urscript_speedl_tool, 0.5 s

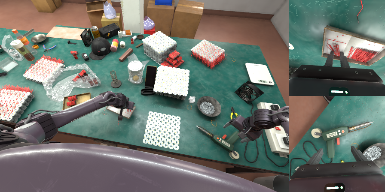R 490 709 202, 0 100 0, -65 0 76, 93. L -112 798 412, 10 94 33, -97 1 24, 20. Base. Head 12 58. Camera 1567, 0 85 53, 100 0 0

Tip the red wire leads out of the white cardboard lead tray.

speedl(in_tool([0.000, -0.001, 0.000, 0.00, 0.00, 0.00]), a=5) # right
rq_move(39) # right
speedl(in_tool([-0.007, -0.002, -0.018, 0.00, 0.01, 0.01]), a=5) # left
rq_move(171) # left
set_base([0.000, 0.000, 0.000])
set_head([0.00, 0.00])
